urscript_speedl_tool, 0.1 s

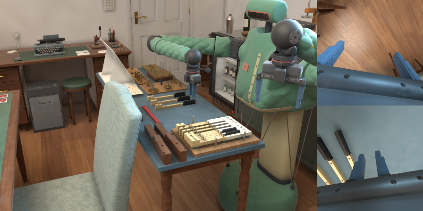R 173 640 1651, 0 100 0, 35 0 -94, 23. L 368 391 935, 0 100 0, 87 0 -49, 110. Camera 1557, -1 39 92, 100 2 0

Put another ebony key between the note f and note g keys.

speedl(in_tool([0.010, -0.201, 0.046, 0.00, 0.00, 0.00]), a=5) # right
rq_move(201) # right
speedl(in_tool([0.000, 0.000, 0.000, 0.00, 0.00, 0.00]), a=5) # left
rq_move(0) # left
